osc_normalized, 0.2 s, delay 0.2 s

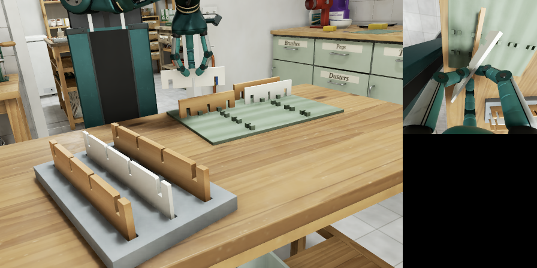R 106 199 133, -1 0 -100, 98 -19 -1, 14, tips 0 -10 153, 16 9 153, -15 9 153. Base. Camera 976 -11 289, -90 23 -36, 27 96 -6

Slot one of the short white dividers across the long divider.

[0.114, -0.062, 0.009, -0.006, 0.006, -0.225, 1.00, 0.000, 0.000, 0.000, 0.000, 0.000, 0.000, 0.000, 0.000, 0.000, 0.000, 0.000, 0.000]
